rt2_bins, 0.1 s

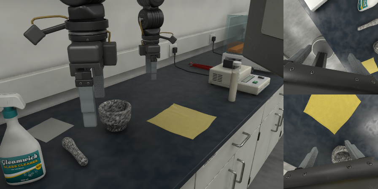R 311 -547 1005, 0 0 -100, -14 99 0, 82. L 454 -60 1106, 0 0 -100, 0 -100 0, 110. Camera 381 339 1293, -3 -92 -39, -100 4 -1

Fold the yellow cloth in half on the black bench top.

0 115 116 121 129 128 143 109 128 128 128 128 128 128 0
